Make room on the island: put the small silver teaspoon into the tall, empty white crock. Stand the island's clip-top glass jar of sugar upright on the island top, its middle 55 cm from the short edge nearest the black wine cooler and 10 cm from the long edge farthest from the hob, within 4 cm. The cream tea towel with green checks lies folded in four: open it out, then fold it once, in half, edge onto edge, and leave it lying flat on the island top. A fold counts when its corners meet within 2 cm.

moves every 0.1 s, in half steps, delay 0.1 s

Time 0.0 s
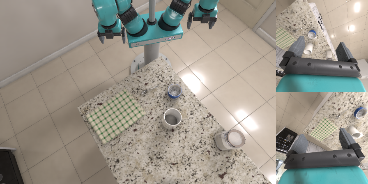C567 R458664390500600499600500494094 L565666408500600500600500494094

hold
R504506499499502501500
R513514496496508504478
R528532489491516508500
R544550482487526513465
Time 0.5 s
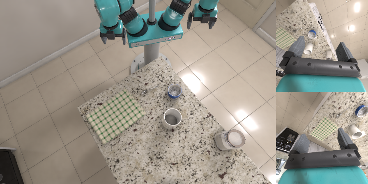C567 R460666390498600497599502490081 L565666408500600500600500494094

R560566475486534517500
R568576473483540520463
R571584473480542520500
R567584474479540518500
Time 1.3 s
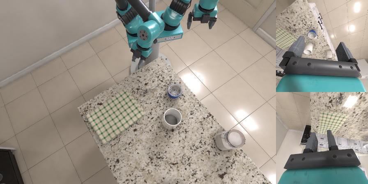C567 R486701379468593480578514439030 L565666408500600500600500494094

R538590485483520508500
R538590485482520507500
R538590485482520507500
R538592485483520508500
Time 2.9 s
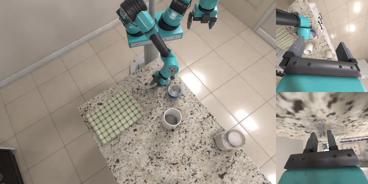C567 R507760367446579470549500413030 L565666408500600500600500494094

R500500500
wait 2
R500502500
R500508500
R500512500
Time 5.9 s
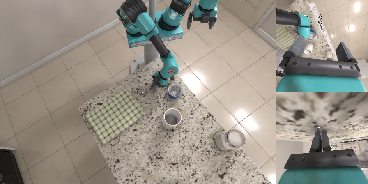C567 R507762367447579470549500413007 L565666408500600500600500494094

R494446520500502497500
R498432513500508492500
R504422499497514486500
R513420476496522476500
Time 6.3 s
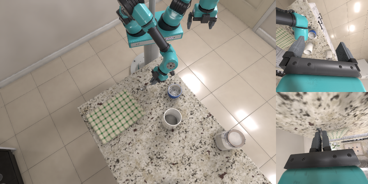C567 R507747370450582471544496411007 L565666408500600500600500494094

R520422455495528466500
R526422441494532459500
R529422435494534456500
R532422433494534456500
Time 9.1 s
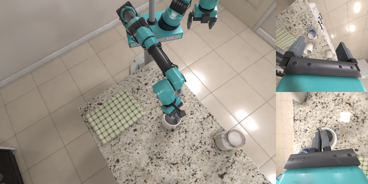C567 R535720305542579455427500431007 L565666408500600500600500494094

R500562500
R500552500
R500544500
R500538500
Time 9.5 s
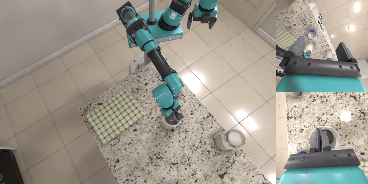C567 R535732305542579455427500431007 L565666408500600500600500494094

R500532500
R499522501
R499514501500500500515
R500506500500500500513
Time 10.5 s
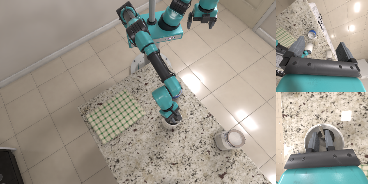C567 R535738306542579456428500431020 L565666408500600500600500494094

R489470511500498500500 L503510489500498508500
R483458520501494501500 L507520476498494518500
R468444533504484507500 L513538456497488534500
R455440546508470511500 L516554437495484549500
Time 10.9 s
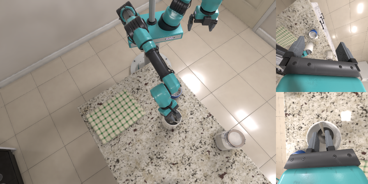C567 R532732308543579456429500430020 L566668406493600499600507496094

R438440557511454517500 L521566421495476561500
R425444567512440521504 L522566417493468565500
R414452567511432526500 L524562418492460566500
R402464562508428528511 L525556423492454564500
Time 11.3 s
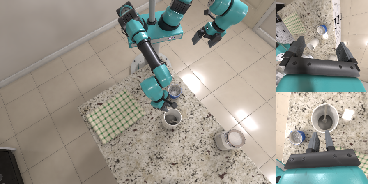C567 R517718322543588479460497408024 L571683388449585488584552514094

R392482552504428527500 L524552427492450561500
R382494542498426524509 L524550430493448559500
R378504535497426523500 L526548430498448558500
R378504535495426524509 L526548430503448558500
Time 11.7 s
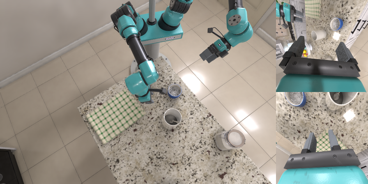C567 R494714332530595499514494401042 L576694372426555461543583535094

R378506532495426524500 L528550428509448558500
R377508531494426523509 L531552428513448560500
R388514525494426520500 L532552430515450558500
R396516523493424515507 L534554431518450558500
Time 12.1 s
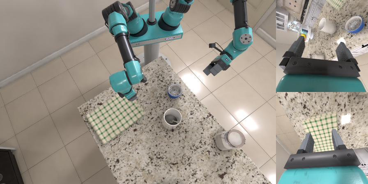C567 R468716339512599506565497424059 L582705357429527435489587548094

R411522517493424510500 L534556431518450558500
R419526512494424506506 L534556428519448560500
R429530507496424501500 L535556430520450558500
R432532508496424501507 L538560430520450558500
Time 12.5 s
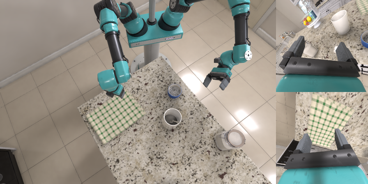C567 R451720342503600504593499464072 L589715343446512417443568546094

R432532508496424501500 L538562430519450557500
R433530506496424501506 L539564428518452553500
R439528506496430499500 L539566426516458548500
R449524505497440500500 L542570420515464541500
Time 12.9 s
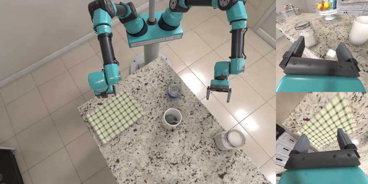C567 R436727344500600502598500521085 L597728328475508403408531526094

R465516504497458500500 L542572417509472530500
R480510503499476501500 L539570417505480523500
R490506501500490500500 L529562418503482517500
R497502500500496500500 L517552422501484510500
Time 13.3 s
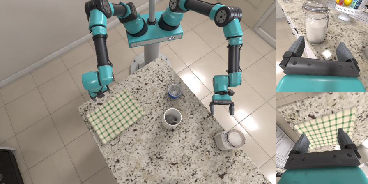C567 R428731345500600500586500552085 L606743311493512401400505507094

L502540434499488504500
L497526448496490501500
L492516463
L495510477497496500500
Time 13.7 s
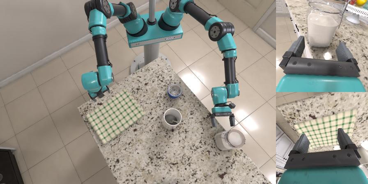C567 R427731345500600500585500553085 L608752295503512401400500497094

L497504489
hold
hold
hold
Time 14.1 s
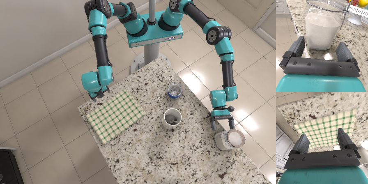C567 R427731345500600500585500553085 L608753293504511401400500496094

L501500499
L503500494
L503500492
L504500490
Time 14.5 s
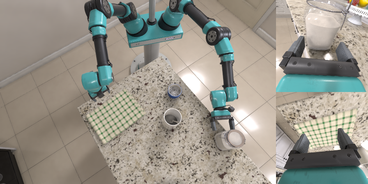C567 R427731345500600500585500553085 L608753292504511401400500496094

L506500492
L506500492
L503500492
L502500490
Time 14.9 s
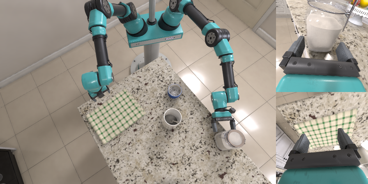C567 R427731345500600500585500553085 L610753290504511401400500496094

L500500489
L500500489
L500498492
L500498494
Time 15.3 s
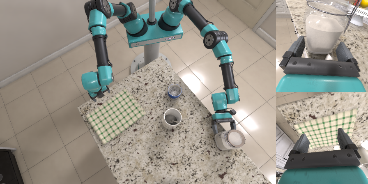C567 R427731345500600500585500553085 L610753288504510401400500496094

L500502494
L500502494
L500500494
L500500494
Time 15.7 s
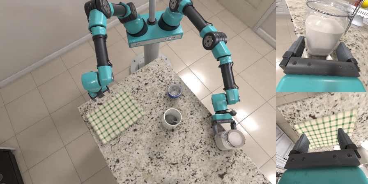C567 R427731345500600500585500553085 L610753287504511401400500496094

L500500494
L500498494
L500498494
L500500494
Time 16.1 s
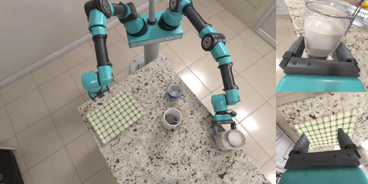C567 R427731345500600500585500553085 L610752286504510401400500496094

L500502494
hold
L501500496
L500500494
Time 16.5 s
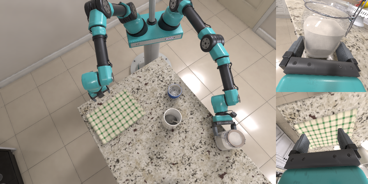C567 R427731345500600500585500553085 L610753285504511401400500496094

L499500493
L500500494
L499500496
L500500494
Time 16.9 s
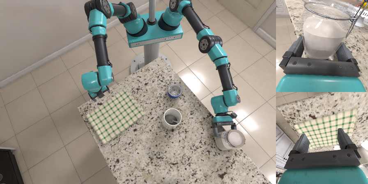C567 R427731345500600500585500553085 L610753284504510401400500496094

L500500494
L500500494
L500500500
hold
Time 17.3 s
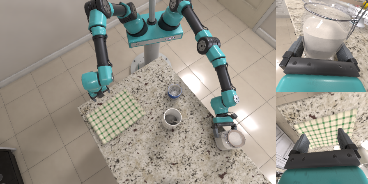C567 R427731345500600500585500553085 L610753283504510401400500496094

hold
hold
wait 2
L499500501500500500483
hold
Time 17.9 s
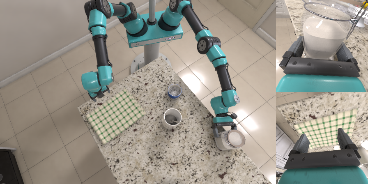C567 R427731345500600500585500553085 L610753283504510401400500496094

hold
hold
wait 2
L499500501
L494500503
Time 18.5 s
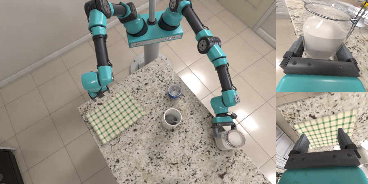C567 R428731345500600500585500553085 L610753283504511401400500496093

L489500508500502500500
L484500513500504500500
L480498520500504500500
L476498524500504500500
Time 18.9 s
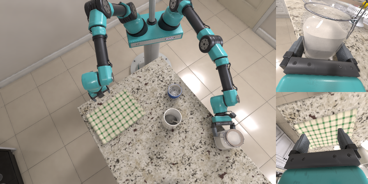C567 R427731345500600500585500553085 L608753284504511401400500496093

L473498529500506500500
L468498533
L467498535500504500500
L467498532500506500500
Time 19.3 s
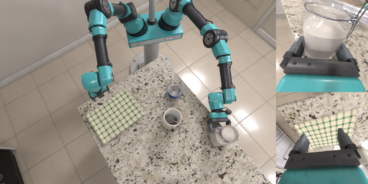C567 R427731345500600500585500553085 L601753291501511401400500499093

L467498532500506500500
L466498531500506500500
L464498532500506500500
L464498532500506500500
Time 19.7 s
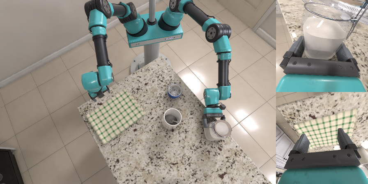C567 R428731345500600500585500553085 L595753297497511401400500503093

L466498531500506500500
L467498529500506500500
L470498529
L473498526500504500500
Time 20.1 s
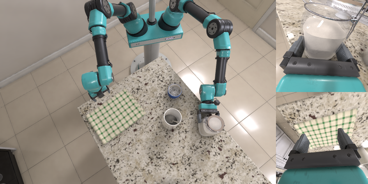C567 R427731345500600500585500553085 L587753305493511401400500507093

L478498521
L484498515500504500500
L490498510
L491498506
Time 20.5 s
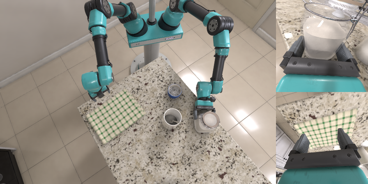C567 R427731345500600500585500553085 L583753309491511401400500509093

hold
hold
L499498501
hold
L499498501499502501514
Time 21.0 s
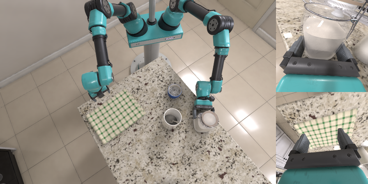C567 R427731345500600500585500553085 L582753309491511401400500509093

hold
hold
L500502500500500500500
hold
hold
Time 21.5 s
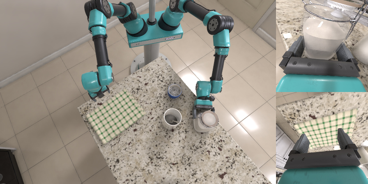C567 R427731345500600500585500553085 L582752310490510401400500510094

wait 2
L501500507
L501498516
L502496528
L502494540500502497500
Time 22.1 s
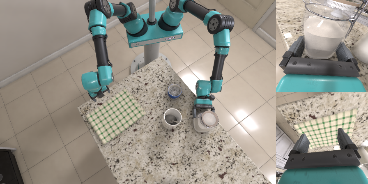C567 R428731345500600500585500553085 L582752311490510401400500510094

L501486552496510490500
L498480564493522482500
L491472571489534472500
L483464575484544463500
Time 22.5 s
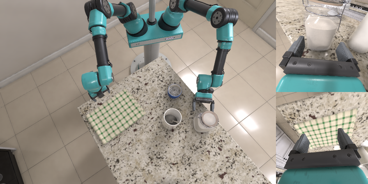C567 R427731345500600500585500553085 L582749324481508402403510520094

L481462578479552456500
L482462579478554452500
L480462580479556450500
L478464580477556450497
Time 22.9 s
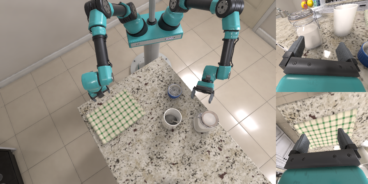C567 R427731345500600500585500553085 L578742339452506412421541546094

L478466580475556452500
L479468582475556452492
L479468582474554450500
L479470582472554452494
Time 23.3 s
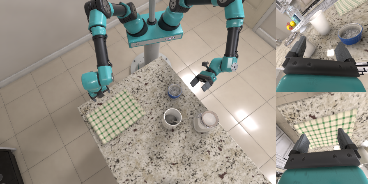C567 R427731345500600500585500553085 L573734359422517440470575559086

L479470582471554453500
L479472582471554453494
L480472580471556456500
R501502499 L480474580471558456494
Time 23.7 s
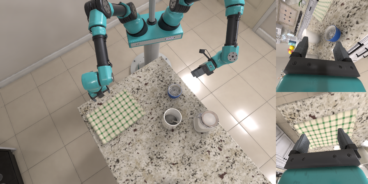C567 R427731345500600500585500553085 L569728375413533463514588546074

R506506494 L480476580472560457500
R510514487 L479474579474560459495
R523528475 L482476579474560459500
R533542462 L483478578474560459494
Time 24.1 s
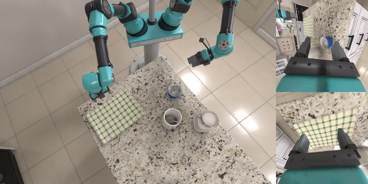C567 R429733343500600500585500553085 L564722394419559495559581507063

R540552452 L482478576474560456500
R545560448 L482478576475560454494
R543560450 L482478576474558453500
R537558452 L482478573474556453494
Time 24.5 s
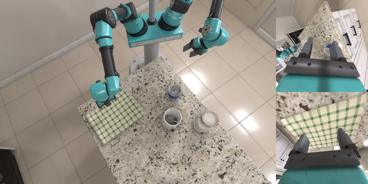C567 R438745333500600501585500553085 L560718411444582512575556463051

R526556461 L482478573472554452500
R519554468 L482480570472550452494
R510546476 L484480563477546456500
R505540482 L485482554479540462500
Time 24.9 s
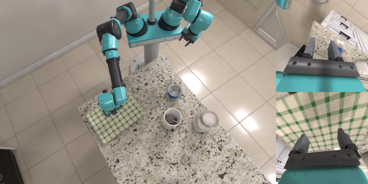C567 R443755325500600500585500553085 L557714425477597509569523431039

R502526487 L490486538485528473500
R502518493 L494492523492516483500
L498498510496506493500
L499500504499502499500
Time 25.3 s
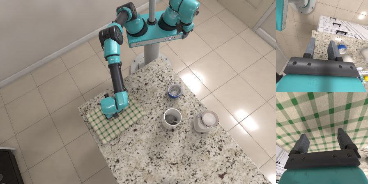C567 R444762322500600500585500553085 L555711434501600500553500415039

hold
L499500499500500500500
hold
R500506500
R500510500
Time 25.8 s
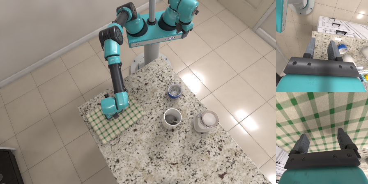C567 R444762322500600500585500553085 L555711434501600499553499415039

R500512500
R500512500
R500512500
R500512500
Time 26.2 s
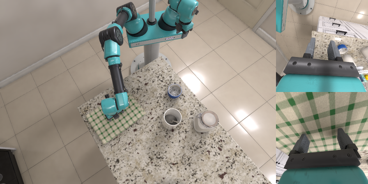C567 R444764322500600500585500553085 L555711434501600499553499415039

R500500500
hold
hold
hold
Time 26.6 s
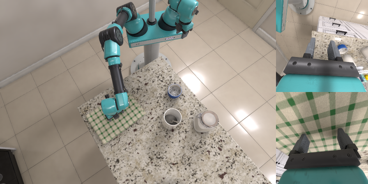C567 R444764322500600500585500553085 L555711434501600499553499415039

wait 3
R503502500500496500500
R504504501500492500500
R511504503500484500500
R517504506500476500500
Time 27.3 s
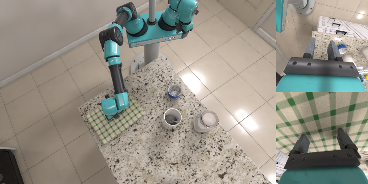C567 R444764322500600500583500555084 L555711434501600499553499415039

R523504506501468499500
R524506507501464499500
R527506507500462500500
R528504509500462500500
